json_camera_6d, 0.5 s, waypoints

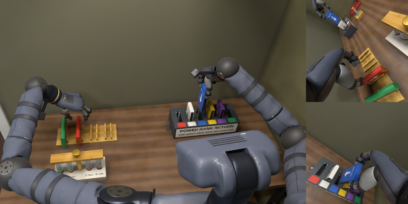R 206 -48 1200, -4 69 72, -15 -71 68, 49, tips 15 14 125, 24 78 126, 6 77 126, -10 43 56, -22 42 51. L -298 61 1191, -3 54 84, -100 5 -7, 40, tips 14 -20 124, 23 -74 125, 6 -74 125, -10 -40 66, -21 -39 60. Camera 1039, 4 -70 -72
{"right": {"position": [0.206, -0.048, 1.200], "rotation": [-0.988, 0.085, -0.131, -0.152, -0.714, 0.683], "gripper": 0.049, "thumb": [0.015, 0.014, 0.125], "index": [0.024, 0.078, 0.126], "middle": [0.006, 0.077, 0.126], "ring": [-0.010, 0.043, 0.056], "little": [-0.022, 0.042, 0.051]}, "left": {"position": [-0.298, 0.061, 1.191], "rotation": [0.084, 0.839, -0.537, -0.996, 0.053, -0.072], "gripper": 0.040, "thumb": [0.014, -0.020, 0.124], "index": [0.023, -0.074, 0.125], "middle": [0.006, -0.074, 0.125], "ring": [-0.010, -0.040, 0.066], "little": [-0.021, -0.039, 0.060]}}

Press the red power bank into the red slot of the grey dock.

{"right": {"position": [0.205, -0.026, 1.222], "rotation": [-0.988, 0.085, -0.131, -0.152, -0.714, 0.683], "gripper": 0.033, "thumb": [0.016, 0.030, 0.122], "index": [0.022, 0.070, 0.125], "middle": [0.007, 0.069, 0.124], "ring": [-0.011, 0.043, 0.056], "little": [-0.021, 0.042, 0.051]}, "left": {"position": [-0.306, 0.081, 1.214], "rotation": [0.127, 0.824, -0.552, -0.990, 0.069, -0.125], "gripper": 0.040, "thumb": [0.014, -0.019, 0.124], "index": [0.023, -0.074, 0.125], "middle": [0.006, -0.074, 0.125], "ring": [-0.010, -0.040, 0.066], "little": [-0.021, -0.039, 0.060]}}
